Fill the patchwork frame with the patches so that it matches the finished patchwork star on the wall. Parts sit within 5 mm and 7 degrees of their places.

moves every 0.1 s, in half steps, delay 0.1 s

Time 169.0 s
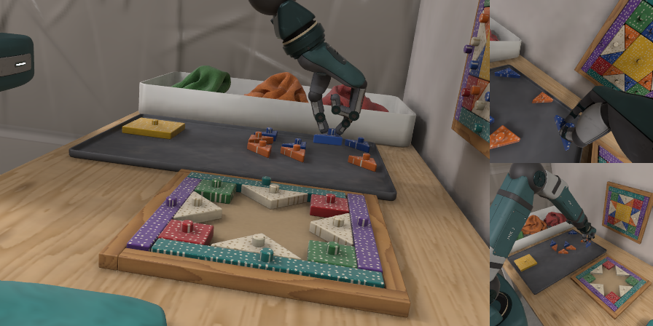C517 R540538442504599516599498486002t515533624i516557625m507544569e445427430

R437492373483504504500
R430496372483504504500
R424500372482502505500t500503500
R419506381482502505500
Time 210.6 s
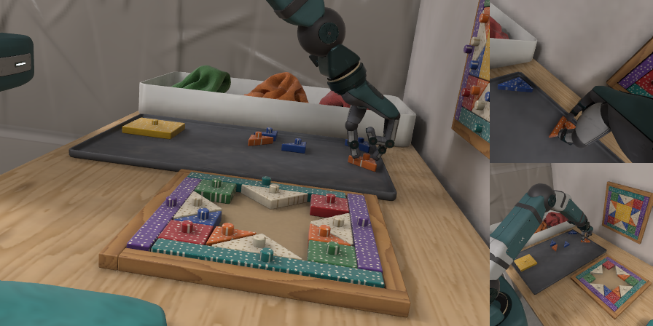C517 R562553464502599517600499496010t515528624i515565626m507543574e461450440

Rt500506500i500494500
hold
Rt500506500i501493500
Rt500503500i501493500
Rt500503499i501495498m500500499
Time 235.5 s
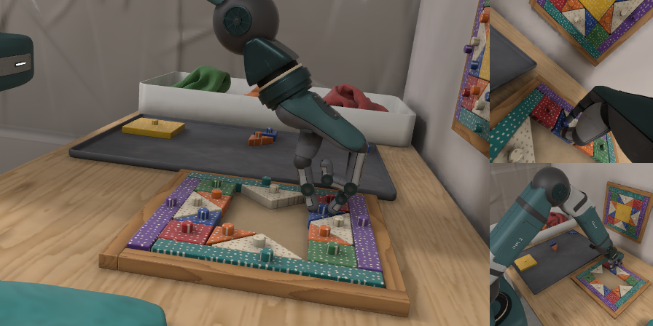C517 R531552392502600499597498474003t515532624i516557625m507544569e448432411

hold
hold
Ri499504501
Ri499504501
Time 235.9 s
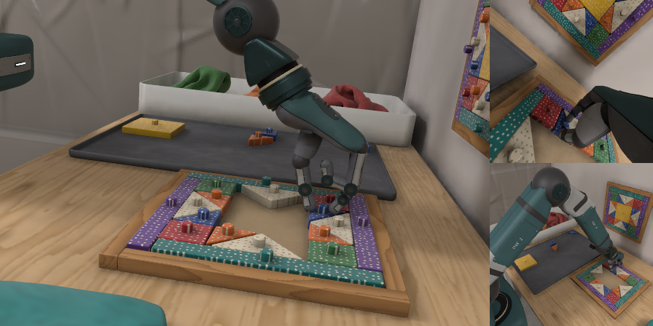C517 R531552392502600499597498474007t515529624i516559624m507544569e448432411

Ri499505501
Ri499505501
hold
hold
R502478504i499504501
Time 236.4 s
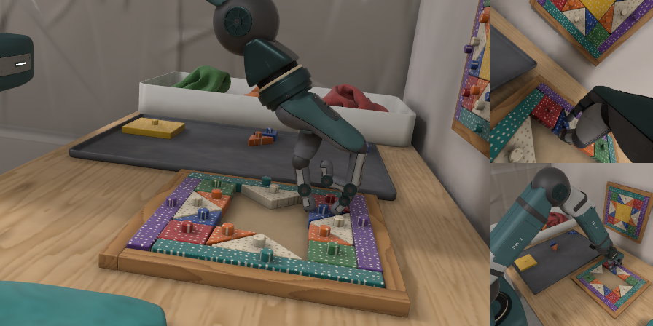C517 R531552392502600499597498474008t515529624i516561625m507544569e448432411

R505456515
R507454555504494498500i500501500m500500502
R508468596506490500500
R506478621507486498500m500500502
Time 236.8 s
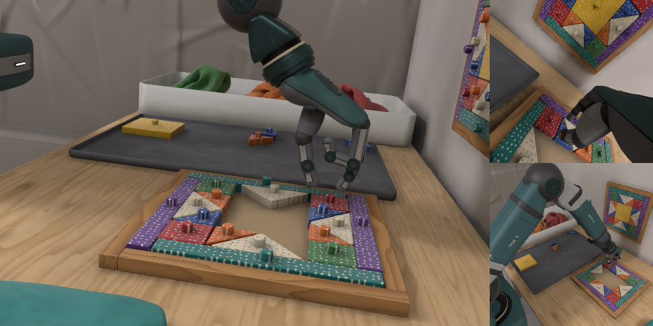C517 R532545399502600501597498477010t515528624i515564625m507544570e445428413

R503482632507486498500i500501500m500500502
R499484636510486498500m500500502
R496486639510486498500m499500502
R489488641508484500500m499500502
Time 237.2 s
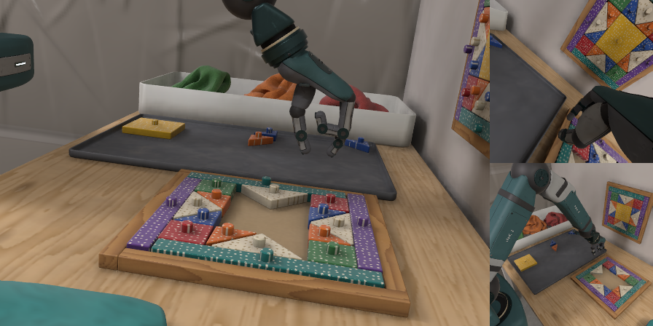C517 R532542426503600507599498487011t515528624i515565625m507544572e443425423

R480492638510484501500
R475500636510486501500
R472504633510486501500m500500501
R466508631510486501500
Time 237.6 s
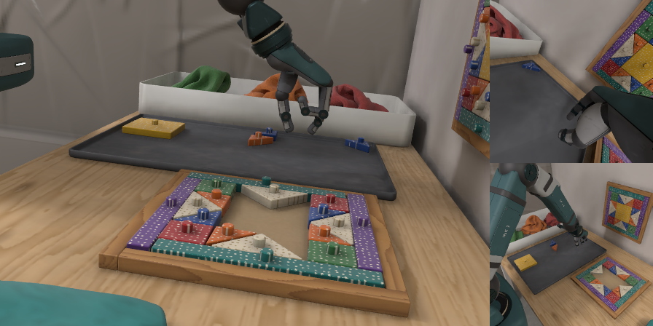C517 R528541453502599513600499497011t515528624i515565625m506544574e440423433

R461510627508486500500
R453512627510484501500
R447514622510486501500
R455520592507488501500
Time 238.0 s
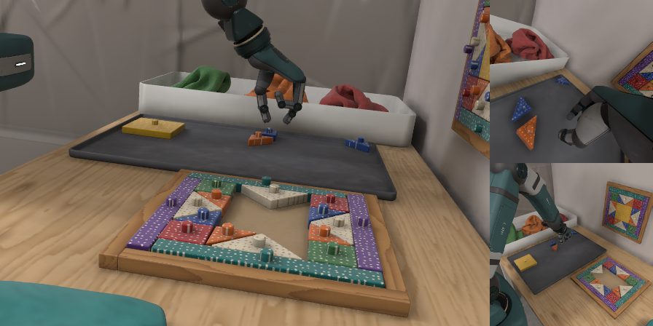C517 R519543478499598519600499508011t515528624i515565625m506543574e438424443

R470524557504492501500
R484518526
hold
R497500503
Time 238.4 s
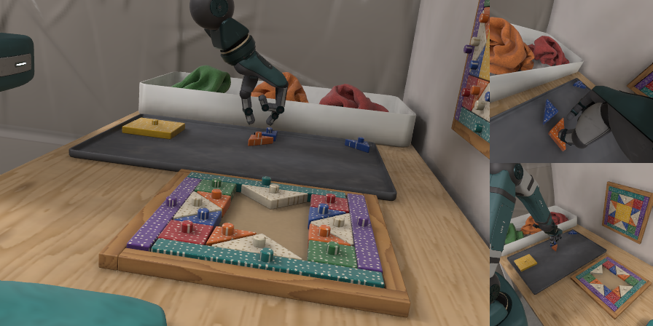C517 R514546488498598522599499513011t515528624i515565625m506543574e438425449

hold
R499502501
R500512500
R500524500
R501528499
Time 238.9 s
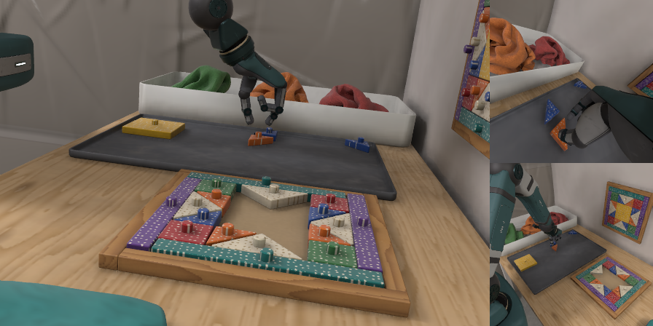C517 R513547489498598522599499513011t515528624i515565625m506543574e439426449

R501522499
R501512499
hold
R500500500
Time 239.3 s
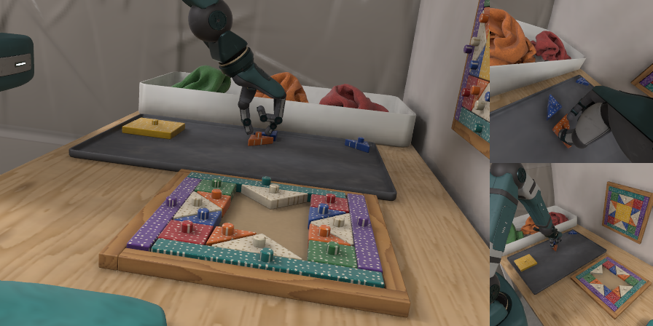C517 R513552489498598522599500513011t515528624i515565625m506543574e441428450

Rt500505500i500496500
hold
Ri500496500
Rt500504500i500495500
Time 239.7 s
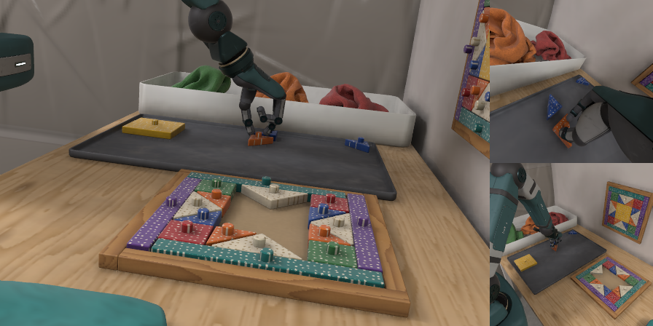C517 R513552489498598522599499513005t515532624i516562625m506543574e442428450

Rt500504500
Rt500504500i500495500
Rt500501499i500498499
Rt501503499i501496499m500500498
Rt500503499m500500497
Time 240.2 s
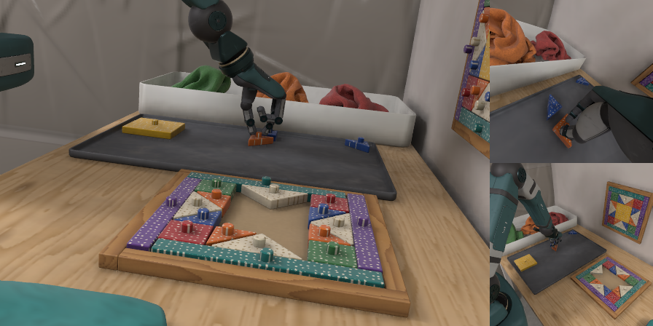C517 R513552489498598522599499513001t515534624i516559626m506544574e441428450

Rt500505499i500496499m500500497
R500498500i500496499m500500497
R500492497m500500497
R501486496
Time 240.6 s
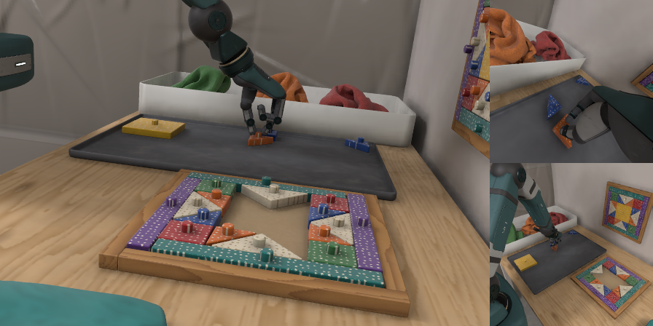C517 R513552489498598522599499513001t515535624i516558626m506544570e441428450

R503474497
R503466500
R503472500
hold
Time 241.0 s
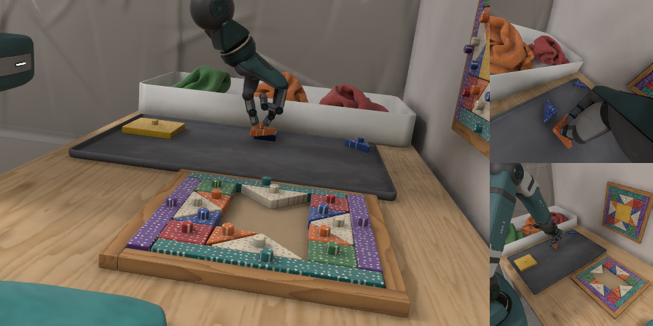C517 R514546488498598522599499512001t515535624i516558626m506544569e439426449

hold
R500500500
R500496497500502500500
R504478493502506504500
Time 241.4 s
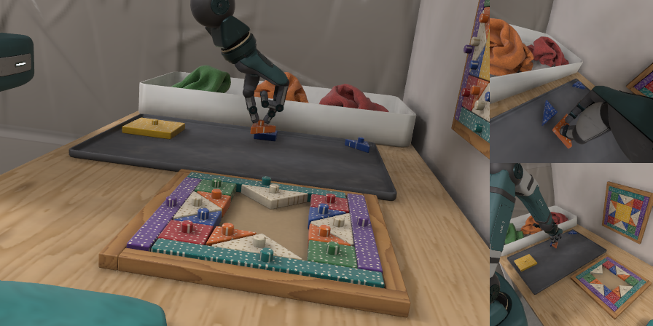C517 R514546488498598522599499512001t515535624i516558626m506544569e438425449

R510460480505516510500
R522464452511538523500
R533480427518558537500
R536492412519570544500
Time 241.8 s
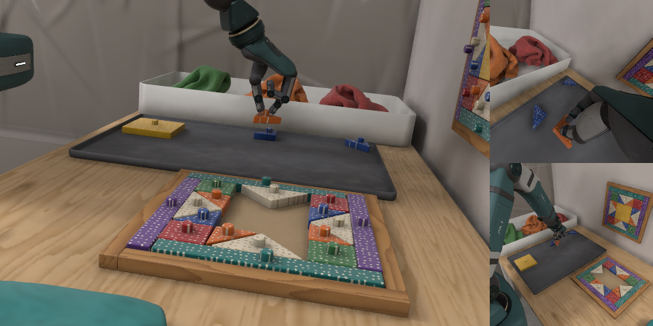C517 R517539482491595528599511494001t515535624i516558626m506544569e436422445

R532492405517576544500
R526488400515578543500
R523488397512578540500
R520492397511578539500
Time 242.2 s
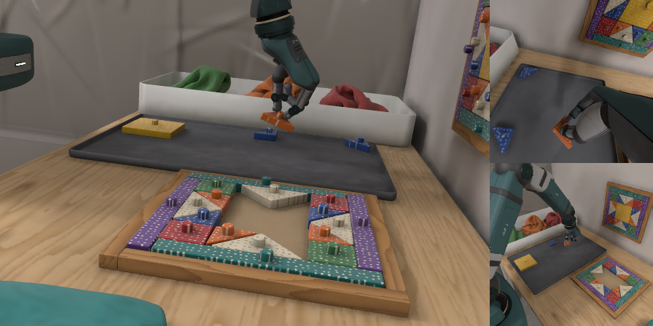C517 R523537464483587547574542448001t515535624i516558626m506544569e440424439

R519496398508580539500
R515498400506580538500
R509500403503580538500
R503500404501580538500
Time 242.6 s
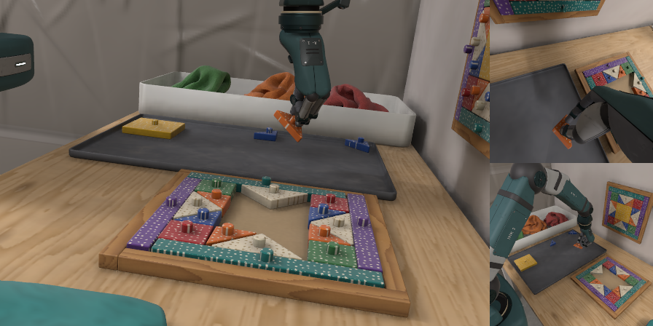C517 R527536444491580559522559422001t515535624i516558626m506544569e446428431

R498500404496582540500
R494502408494582540500i500497499m500500499
R490504413489580539500
R490508413486578539500t500501501i500498501m500500506
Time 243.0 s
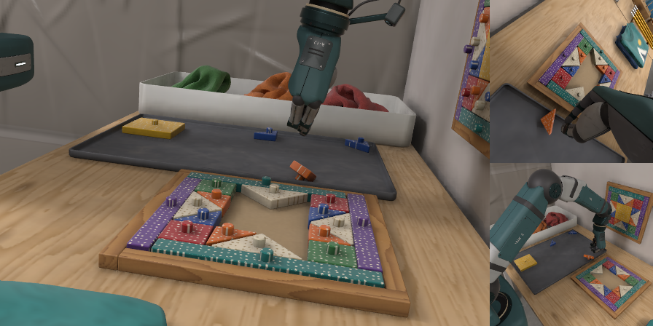C517 R527535424504582558460554426000t515539623i516554625m506544568e453435423

R490514410484576542500t500502501
R488516409482576543500i500497501
R485514412478574545500
R483516415475570545500t500505498i501494498m500500499
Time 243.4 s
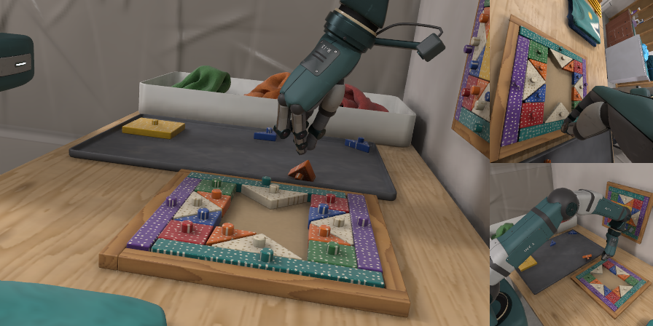C517 R524538404507590543414527457000t515540625i516553626m506544574e461448414

R485526422475562542500i501494498m500500497
R490546448485540529500t500505499
R496560480492518515500i500499500m500500498
R497552506
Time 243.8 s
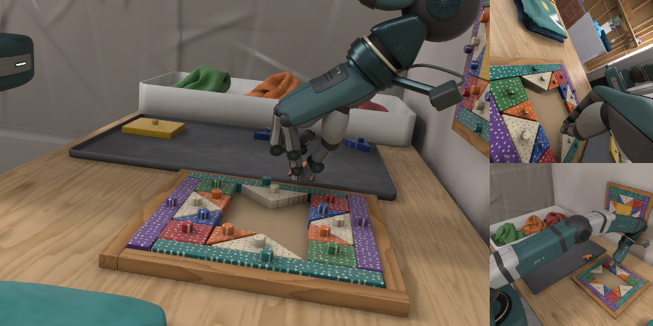C517 R522545390497596529401500490000t515538625i517549625m506544572e467470405

R498534517500498500500t500505499i500501500m500500501
R498518523501494499500t501507499i501496499m500500501
R501510523m500500499
R506506524500496500500t500505499i500498500m500500499
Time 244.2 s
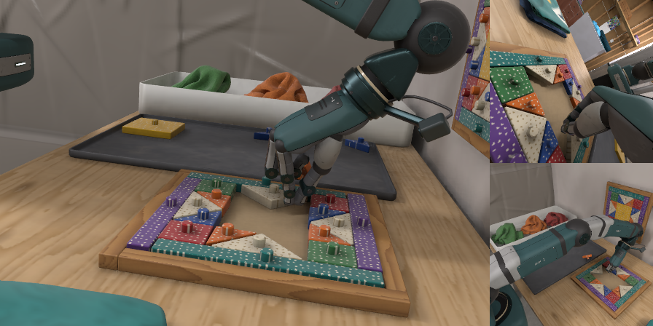C517 R521551393496596529401499489000t515540625i517551625m506544572e469474406

R507502522500496500500t500505498i500497499m500499500
R505500515500496500500m500500501
hold
hold
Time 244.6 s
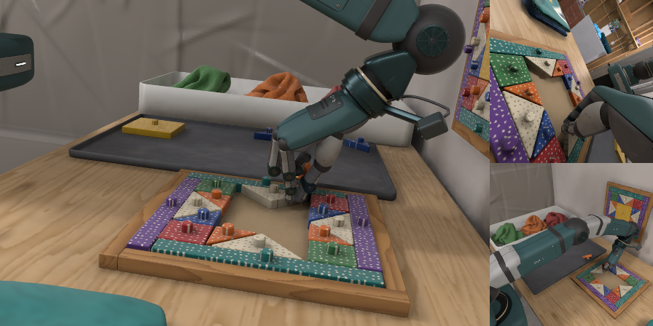C517 R522552397495596529401499486000t515540625i517551626m506543572e469474409

hold
hold
Rm500500499
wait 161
R500478500
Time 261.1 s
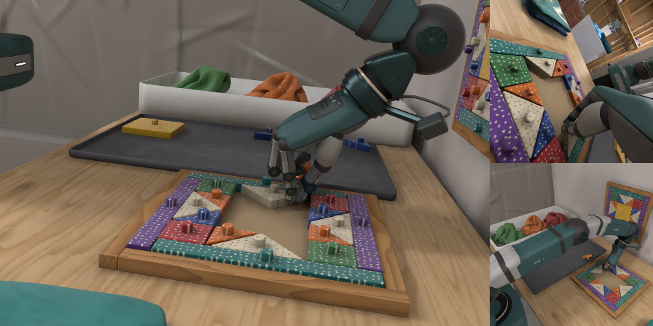C517 R522552397495596529401499486000t515540625i517551626m506544571e469474409

R497458497503496494500t501499499i500503500m500500501
R485458484513482477500t501492500i499511501m500500502
R471472469522466461500t500489500i498515501m500500503
R461486460526454450500i498515501
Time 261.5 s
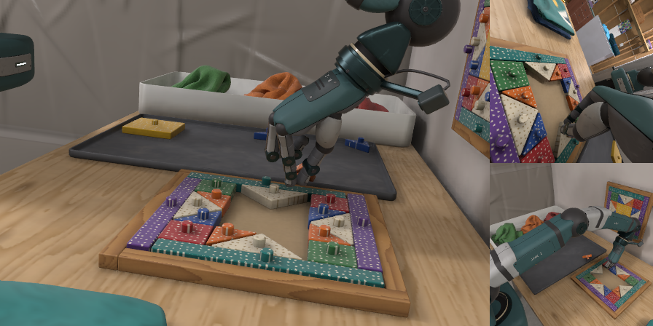C517 R521545395502594534403511478000t515536625i516555626m506544573e466464408

R458494457521446446500i499510499
R460496458514440445500i500502498
R461494462506438446500
R463494467499436448500
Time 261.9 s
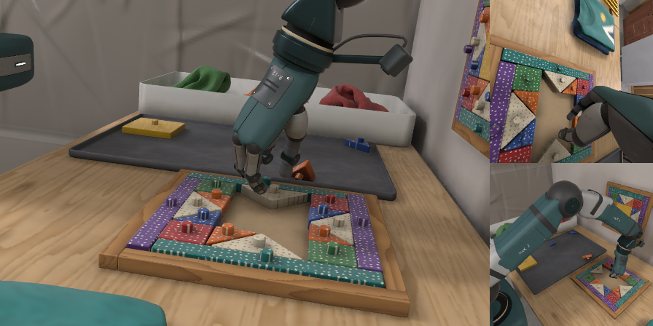C517 R513543386519583552430549448010t515529625i515565625m506544574e452440404

R463496469492434452500
R463500469483432456500
R463502472478432459500
R465502474471432463500
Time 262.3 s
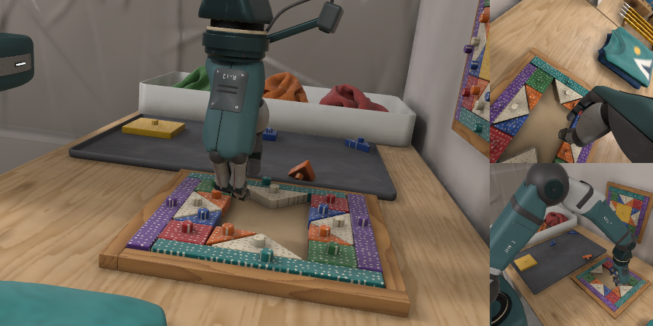C517 R505543380520580556481559422010t515529625i515565625m506544574e439426403

R466504475466432466500
R465506474459434471500
R463506475453436474500
R463504478451440477500
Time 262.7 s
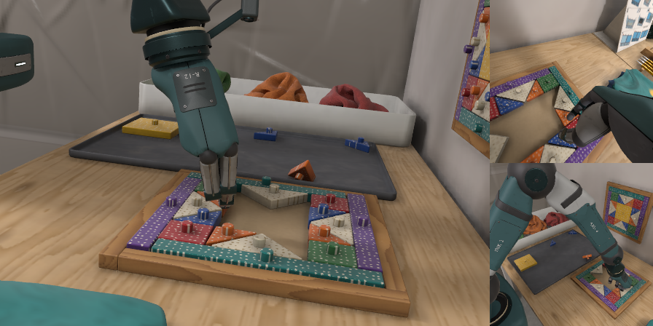C517 R498544374515589543533536413010t515529625i515565625m506544574e430420403

R467504483449446481500
R474510487457458488500
R483516492470472492500
R491514498484486497500
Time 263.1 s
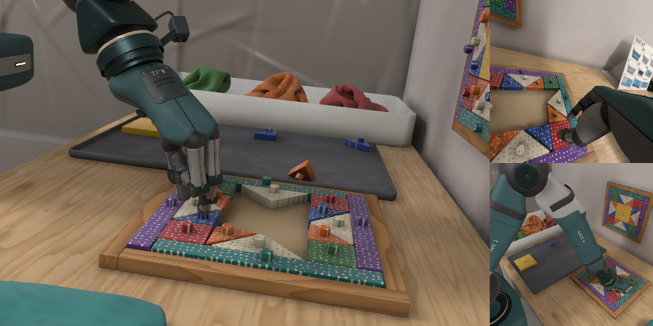C517 R492546370515597517565503424010t515529625i515565625m506544574e426417403

hold
hold
hold
R501512499
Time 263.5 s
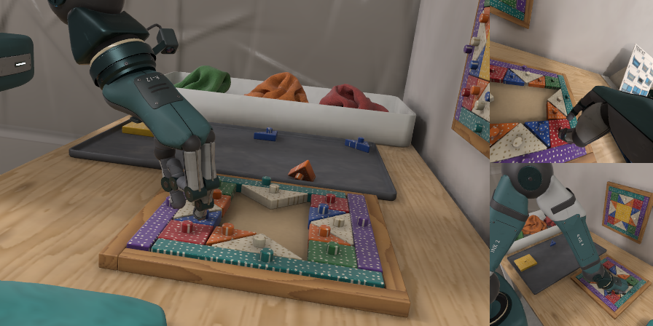C517 R491547370516598514568499427010t515529625i515565625m506544574e427418403

R501524499
R501524499
R501516499
R500508500
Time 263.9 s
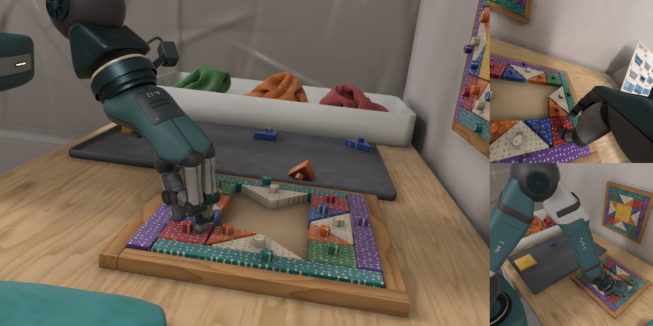C517 R491551370516598514568500426010t515529625i515565625m506544574e429420401

hold
hold
Rt500507500i500497501
hold
Rt500507499i500495500
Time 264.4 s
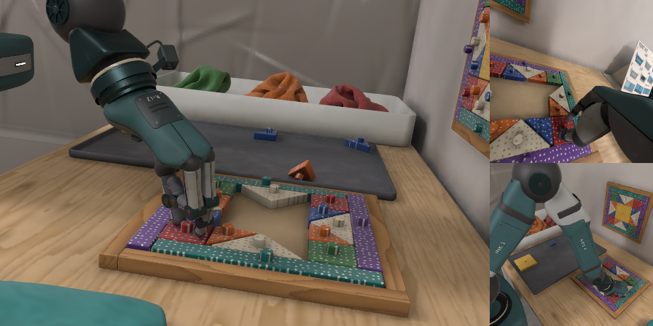C517 R491552370516598514568500426008t515530625i515564625m506544574e430421400

Rt500501499i500493499
hold
Ri500497500
Rt501506499i501498499m500500499
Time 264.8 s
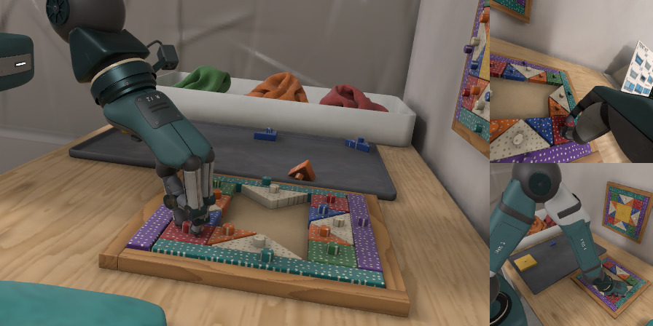C517 R491552370516598514568500426003t515533625i516558625m506544574e430421400

Rt501507499m500500497
Ri500498499
Ri500497499m500500497
Ri500496499m500500497
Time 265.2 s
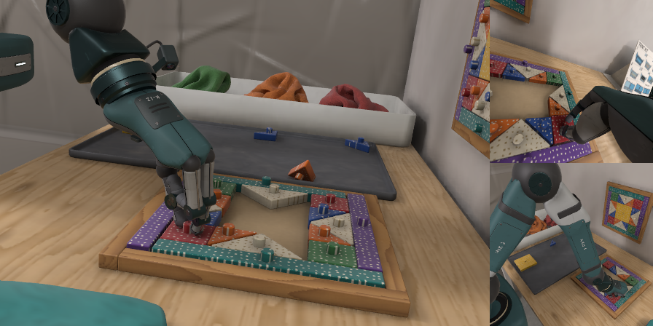C517 R491552370516598514568500426001t515534625i516559625m506544572e430421400

Rm500500497
R500496500
R499492499
R499484499
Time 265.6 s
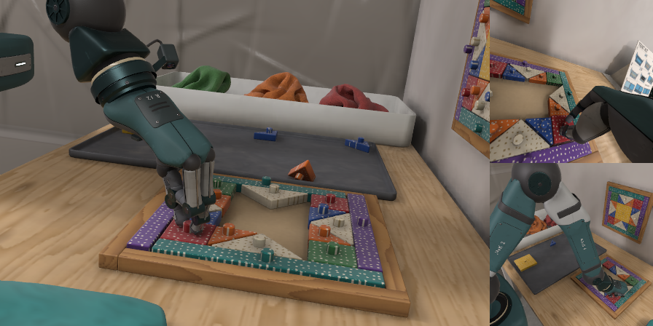C517 R491551370516598514568500426001t515534625i516559625m506544569e430421400

R500470500
R500460500
R499470501
hold
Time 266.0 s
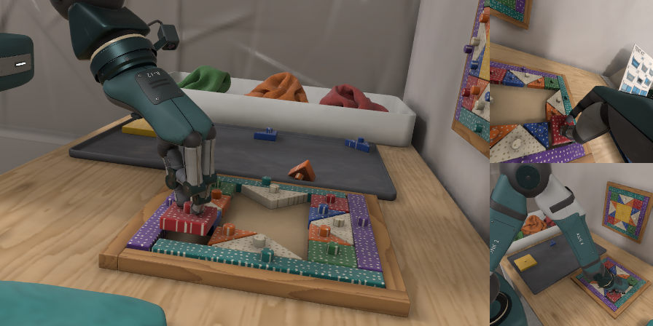C517 R491545370516598514568499426001t515535625i516559625m506544569e426418403

hold
hold
R512488508496490502500
R526478518489476506500
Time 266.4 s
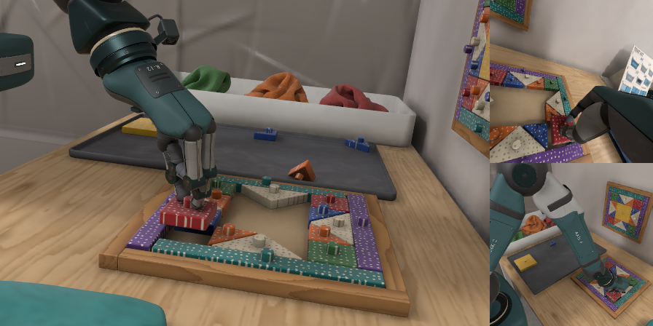C517 R491545370515598514568500427001t515535625i516559625m506544569e425417404

R547478534479456511500
R559488551470440516500
R567496563464430516500
R567502571464426516500
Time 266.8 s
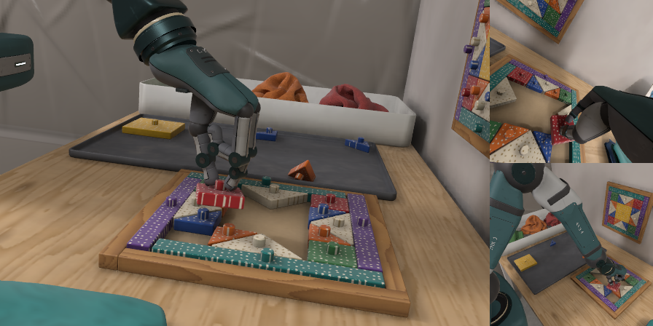C517 R501541377505600500589496454001t515535625i516559625m506544569e426416407

R563512576464430513500
R555522571468436512500
R534540546479460505500
R512552519
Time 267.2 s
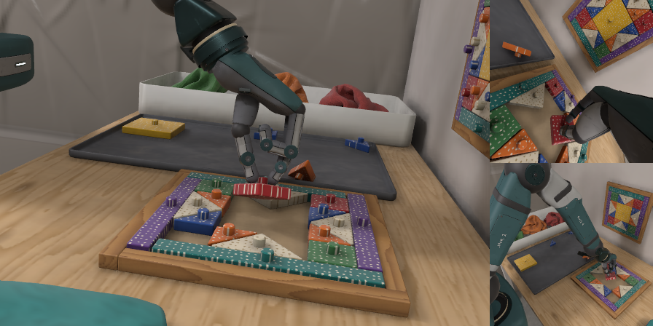C517 R512544389501597476600500501001t515535625i516559625m506544569e433419412

R501544499
R498526490500502500500
R499514486500504500500
R499510483
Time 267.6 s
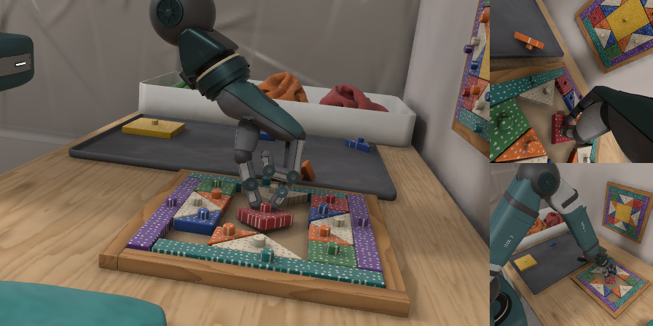C517 R512552389501597475600500503000t515536624i516558625m506544568e439424411

R501506487500504500500
hold
hold
Rt500502499
Rt500501500i500499500
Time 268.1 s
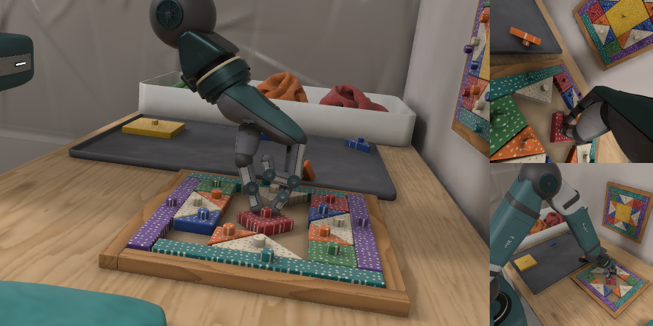C517 R513552387501597475600499501000t515536624i516557625m506544568e440425410

Rt500499500i500501500
Rt500497500i500504500
Rt500495500i499505500
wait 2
Rt500495501i500503501
Ri500504500
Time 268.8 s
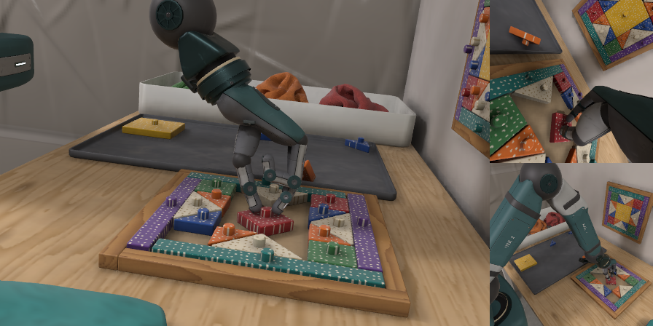C517 R513552387501597475600499501003t516534624i516561625m506544568e440425410

Rt500495501
Rt500495501
Ri499502501
Rt500499501m500500506
R499502499t500501500i500499500m500500502
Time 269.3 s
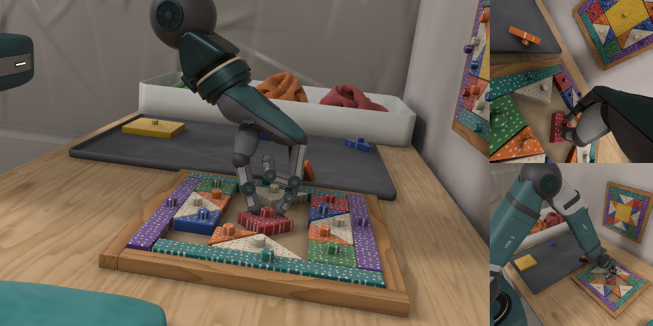C517 R513552387501597475600499501006t515532624i516564625m506544568e440425410

R497482497506506500500t501500500i500500499m500500502
R497462494511518497500t500497500i500501500m500500502
R497462492528538490500t500496501
R497480489542558486500i500502501
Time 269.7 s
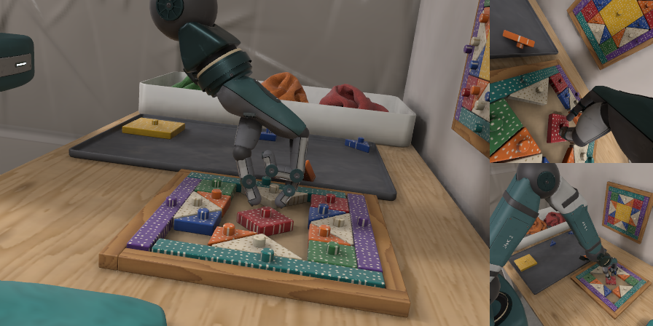C517 R513548387501598478600498496006t516532624i515563625m506544572e437423411

R499492486550570483500t500498500m500500501
R499496486549570482500
R499504489537554485500
R498512493525536490500
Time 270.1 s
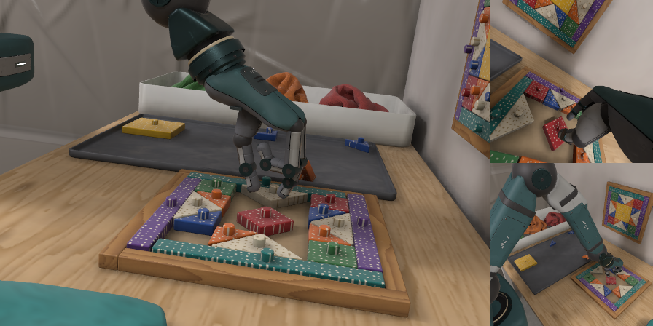C517 R513546386509599509587497451010t515529624i516566626m506543574e435421409

R500510494512518495500
hold
hold
R500500500500500500500
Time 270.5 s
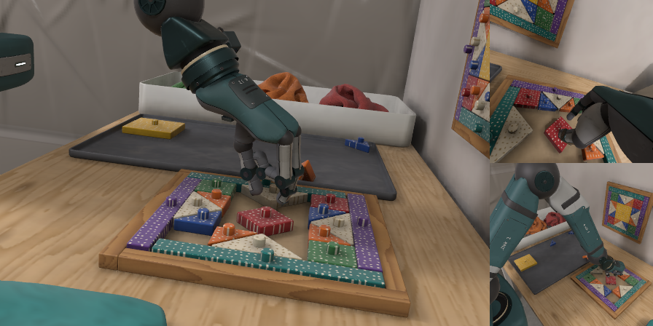C517 R513547385515597519578500437011t515529624i516566626m506543574e436422408

hold
R500502500
R500514500
R499526501
R500526500
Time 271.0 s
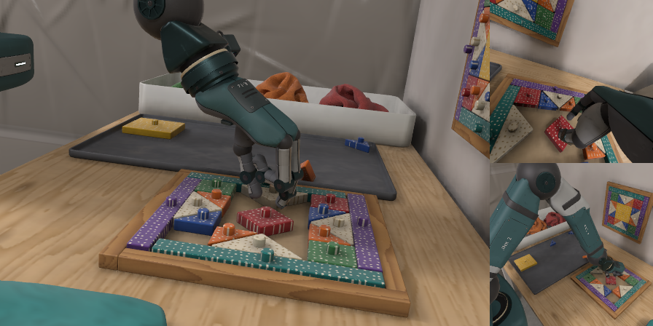C517 R513549385515597519578500437011t515529624i516566626m506543574e437423408

R500520500
R500510500
R500504500
Rt500505500i500495500
hold
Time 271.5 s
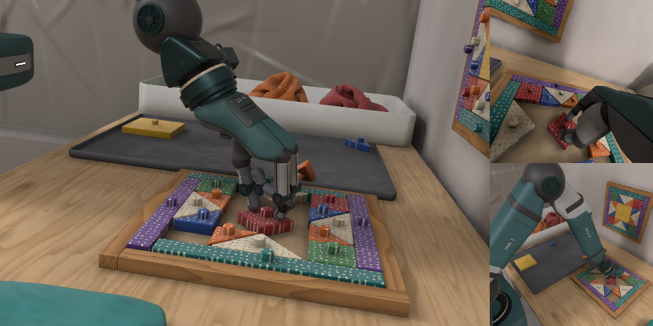C517 R513552385515597519578500437011t515528624i516565626m506543574e439425407

Ri500494500
Rt500504500i501493499
Rt500499500i501493499
R500504500i501493500
